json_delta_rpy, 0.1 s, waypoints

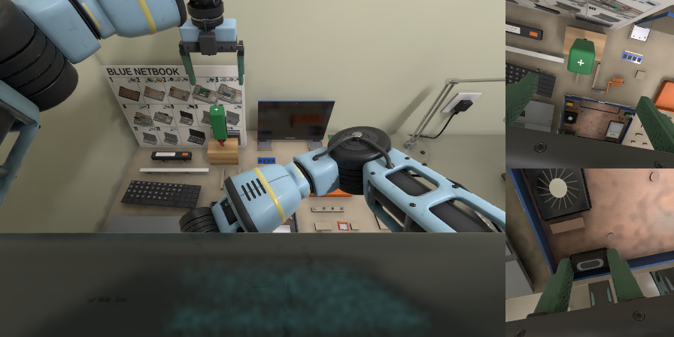R 219 89 853, 0 -1 -100, 0 -100 1, 39. L 579 90 1143, 0 0 -100, 0 -100 0, 110. Base. Head 0 54. Camera 106 0 1418, 58 0 -81, 0 -100 0

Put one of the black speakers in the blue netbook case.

{"right": {"position": {"x": 0.1, "y": 0.2, "z": -6.2}, "rotation": {"roll": 0.4, "pitch": -0.3, "yaw": -0.3}, "grip": 0.26}, "left": {"position": {"x": -0.1, "y": 0.0, "z": 0.0}}, "base": {"forward": -0.9, "left": 0.9, "turn_left": 0.0}, "head": {"pan": -0.7, "tilt": 0.0}}
